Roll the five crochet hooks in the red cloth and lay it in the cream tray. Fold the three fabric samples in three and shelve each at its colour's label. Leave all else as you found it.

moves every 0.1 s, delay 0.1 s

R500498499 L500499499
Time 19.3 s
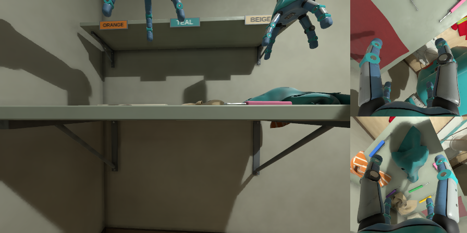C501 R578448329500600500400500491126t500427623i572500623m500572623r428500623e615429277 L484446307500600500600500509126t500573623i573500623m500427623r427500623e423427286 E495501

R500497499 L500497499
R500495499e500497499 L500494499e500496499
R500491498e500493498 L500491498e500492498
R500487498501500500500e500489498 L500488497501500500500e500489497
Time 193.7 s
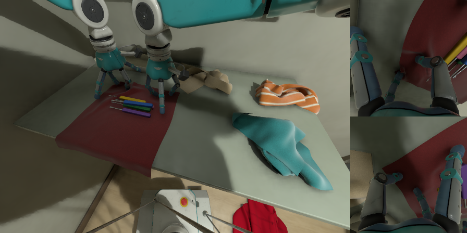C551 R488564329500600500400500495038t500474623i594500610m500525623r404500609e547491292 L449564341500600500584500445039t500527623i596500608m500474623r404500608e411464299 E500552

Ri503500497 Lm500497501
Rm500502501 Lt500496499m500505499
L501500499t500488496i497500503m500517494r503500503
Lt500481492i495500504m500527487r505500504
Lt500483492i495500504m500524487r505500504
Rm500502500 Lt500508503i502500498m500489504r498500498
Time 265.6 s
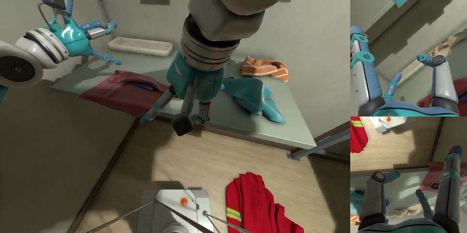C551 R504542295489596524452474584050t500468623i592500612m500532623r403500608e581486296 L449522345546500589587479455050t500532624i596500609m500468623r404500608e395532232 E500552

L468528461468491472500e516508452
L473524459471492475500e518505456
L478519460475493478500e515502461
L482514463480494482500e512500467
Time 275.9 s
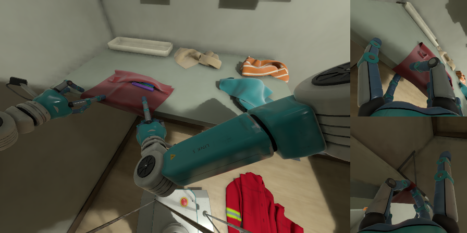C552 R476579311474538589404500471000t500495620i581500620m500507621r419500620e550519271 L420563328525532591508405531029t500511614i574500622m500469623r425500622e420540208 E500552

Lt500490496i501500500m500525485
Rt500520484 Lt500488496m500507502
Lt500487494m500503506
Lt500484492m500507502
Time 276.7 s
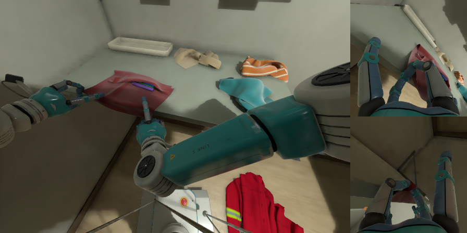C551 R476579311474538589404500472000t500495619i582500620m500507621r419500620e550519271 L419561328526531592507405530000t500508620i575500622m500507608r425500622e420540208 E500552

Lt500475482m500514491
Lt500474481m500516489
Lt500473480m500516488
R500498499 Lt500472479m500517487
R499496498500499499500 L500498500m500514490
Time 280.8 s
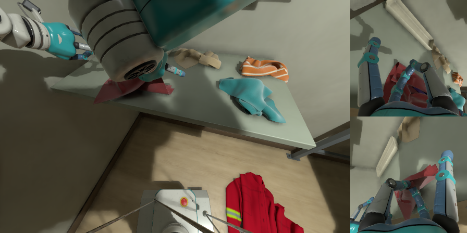C551 R484539329499558581474578443000t500496619i583500619m500507621r419500620e550478297 L431538354531555578520416551000t500512626i575500622m500508614r425500622e421536245 E500552

R501498501500500499500
hold
R500498499
hold
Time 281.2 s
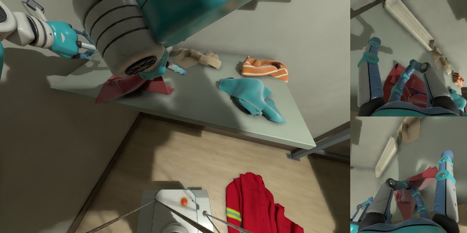C551 R484539331499559581475578443000t500496619i583500619m500507621r419500620e550477297 L431538355530556577520417552000t500512626i575500622m500508614r425500622e422535247 E500552

hold
L500499493t500466473i501500500m500520480r499500499
L499500487501500500500t500473481i507500496m500510491r492500496
L498500480503499499500t500492493i514500492m500490505r485500491
L496502475504499499500t500497497i515500491m500483509r484500490
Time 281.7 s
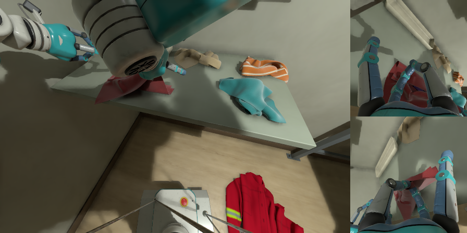C551 R484539330499559581475578443000t500496619i583500619m500507621r419500620e550477297 L431539351530555578520416551000t500512626i578500621m500508614r422500621e422536244 E500552

L496504473505499499500t500506498i514500490m500475509r484500489e500508468
L497505474505499499500t500501499i509500493m500484507e501507467
L498506475505498499500t500510500i506500495m500484503e505505467
L499507475505498499500t500502500m500495501
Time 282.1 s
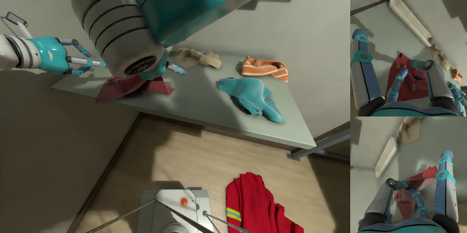C551 R484539330499559581475578443000t500496619i583500619m500507621r419500620e550477297 L429541340529549582517413545013t500514623i593500611m500488622r404500609e423540231 E500552

L500507474505498498500t500510500m500489501
L500508474505498498500t500503500m500497500
L500510475506498498500t500510500m500489500
L500512476506497498500t500502500m500497500
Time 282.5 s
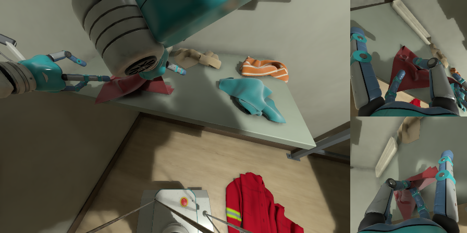C551 R484539330499559581475578443000t500496619i583500619m500507621r419500620e550477297 L429545329528541587514409539028t500521623i596500609m500480623r403500608e426541216 E500552

L501513477506497497500t500510500m500490500
L502515479505498497500t500502500m500497500
L501519483505499497500t500510500m500489500
L501521488505499498500t500508500m500491500e485496482
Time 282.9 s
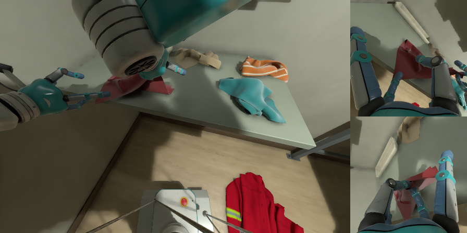C551 R484539330499559581475578443000t500496619i583500619m500507621r419500620e550477297 L430552320526533591509406532043t500528624i596500609m500472623r403500608e429539202 E500552

L502523493504500499500
L502523496502500499500
L501519497501500499500
L501513498
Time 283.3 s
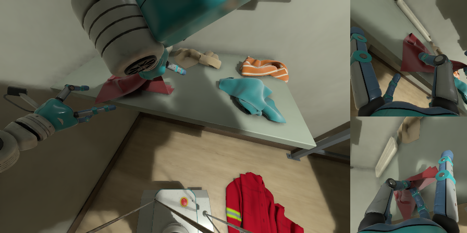C551 R484539330499559581475578443000t500496619i583500619m500507621r419500620e550477297 L430562318526528593507404527059t500536624i596500609m500464623r403500608e422538196 E500552

L500507499
hold
hold
hold
L501498503t500498500m500502500
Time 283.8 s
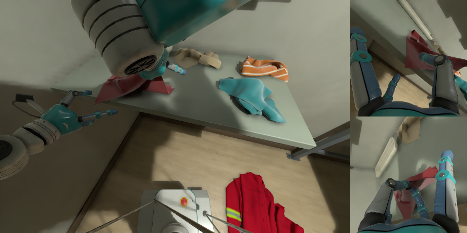C551 R484539330499559581475578443000t500496619i583500619m500507621r419500620e550477297 L430565317526528593507404527059t500536624i596500609m500464623r403500608e418537196 E500552

L503498506t500495500m500505500
L504498508t500491498i499500501m500511497r501500501
L505498509t500496500i501500500m500503500r501500500
L505499507t500495499m500506499
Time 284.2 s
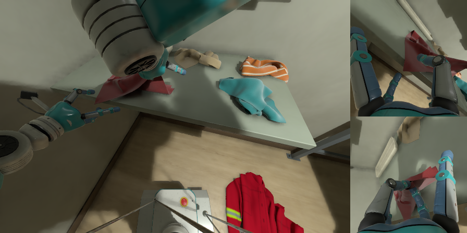C551 R484539330499559581475578443000t500496619i583500619m500507621r419500620e550477297 L432565320526527593507404527047t500530623i596500609m500470622r404500609e420538199 E500552

L503498505t500488496i496500503m500516495r502500502
Lt500495500i499500500m500504500r498500498
L501496500t500497501m500502501
Lt500500502i504500496m500499503
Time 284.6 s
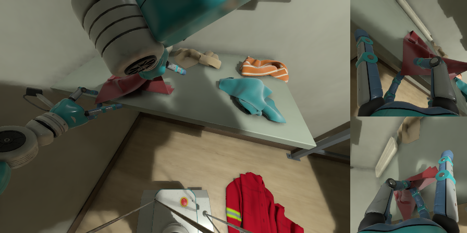C551 R484539330499559581475578443000t500496619i583500619m500507621r418500620e550477297 L433565322526528593507404527030t500522621i592500612m500479621r407500611e422539201 E500552

L500497499t500498501
Lt500498499m500503499
Lt500490496i503500498m500514494r499500499
L500498499t500496500i504500496m500505500r497500498
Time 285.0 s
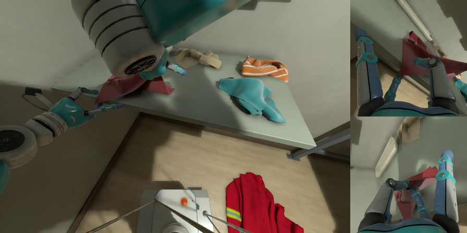C551 R484539330499559581475578443000t500496619i583500619m500507621r418500620e550477297 L433564322526528593507404527029t500521623i592500612m500479622r406500611e422539201 E500552

Lm500502501
Lt500502502m500497502
Lt500490495i499500501m500515492r501500500
Lt500499501i501500499m500500501r499500499
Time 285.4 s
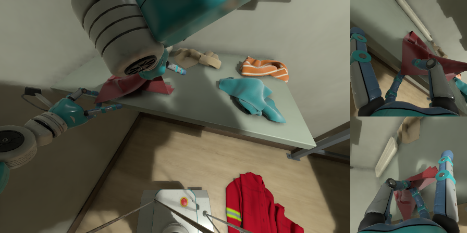C551 R484539330499559581475578443000t500496619i583500619m500507621r418500620e550477297 L433564322526528593507404527021t500518623i595500609m500483622r404500609e422539201 E500552

Lt500493497i499500501m500510496r501500501
Lt500489494i496500504m500515491r503500503
Lt500502501i501500499m500496502r499500499
Lt500497499i499500501m500504498r501500501
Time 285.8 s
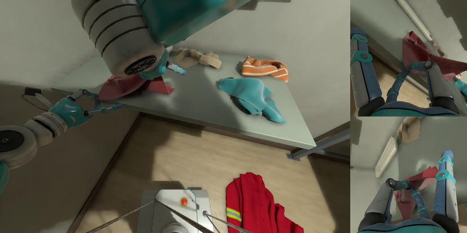C551 R484539330499559581475578443000t500496619i583500619m500507621r418500620e550477297 L433564322526528593507404527000t500508618i594500610m500495617r406500610e422539201 E500552

L499499499t500489494i498500501m500515490r503500502
L499500498t500478484i496500503m500529475r505500504
Li496500503m500526478r505500504
Lt500480486i497500502r505500504
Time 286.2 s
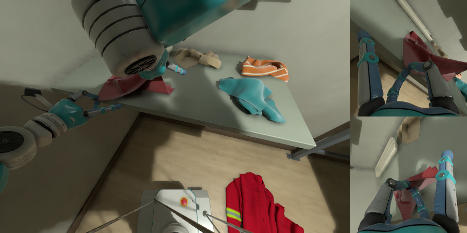C551 R484539330499559581475578443000t500496619i583500619m500507621r418500619e550477297 L433565321526528593507404527000t500507619i589500615m500495617r409500613e422539201 E500552

Lt500481486i498500501r506500504
L500498499m500527476
Lt500480484i501500500m500528475r506500504
Lr506500503
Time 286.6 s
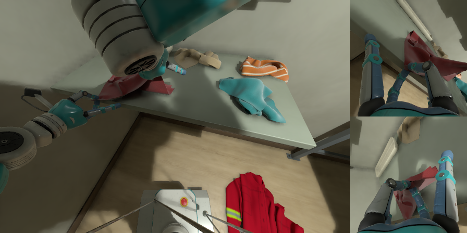C551 R484539330499559581475578443000t500496619i583500619m500507621r418500619e550477297 L433565321526528593507404527000t500507620i582500619m500495618r415500617e422538200 E500552

Lr506500503
Li501500499r505500503
Li499500501r505500503
Li498500501
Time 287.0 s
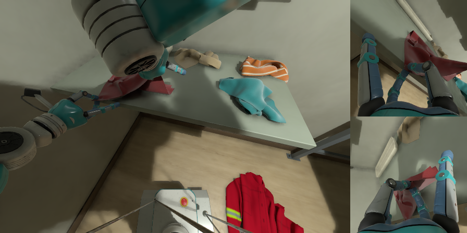C551 R484539330499559581475578443000t500496619i583500619m500507621r418500619e550477297 L433565321526528593507404527000t500507620i584500618m500495619r421500620e422538200 E500552

Li497500502r502500501
Li499500500
Li499500501
hold
Li498500501r501500500
Li501500499
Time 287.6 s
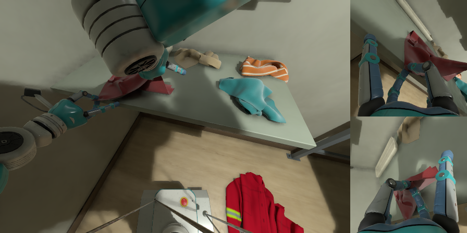C551 R484539330499559581475578443000t500496619i583500619m500507621r417500619e550477297 L433565321526528593507404527000t500507620i583500619m500495619r423500622e422538200 E500552

Li502500498
Li500500499
Li497500501
Li495500503
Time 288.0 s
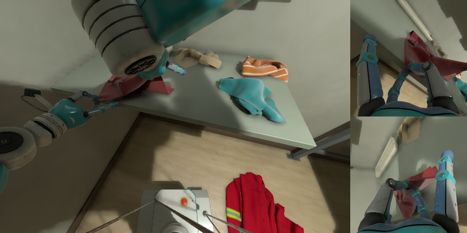C551 R484539330499559581475578443000t500496619i583500619m500507621r417500619e550477297 L433565321526528593507404527000t500507620i582500619m500495619r424500622e422538200 E500552

Li494500503
hold
Li498500501
L500497500i499500500
L499494501
